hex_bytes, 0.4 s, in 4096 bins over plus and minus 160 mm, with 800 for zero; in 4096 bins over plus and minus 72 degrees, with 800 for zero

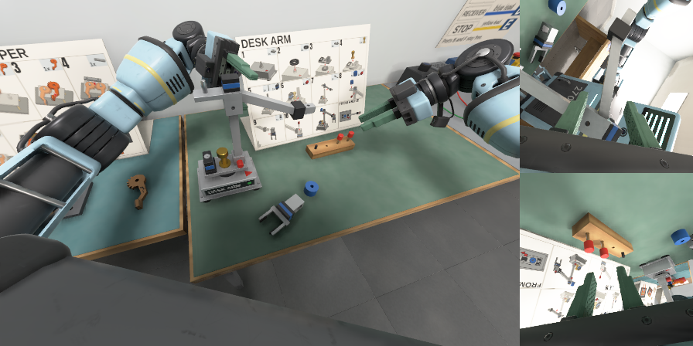R 290 287 405, -69 71 15, -21 0 -98, 30. L -29 168 337, 63 15 -76, 35 -93 11, 52. Base. Head 11 52. Camera 398, 0 79 62, 100 0 0

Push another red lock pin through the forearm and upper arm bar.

863805891800800800BAF8007F96D4800800800881800800800800800
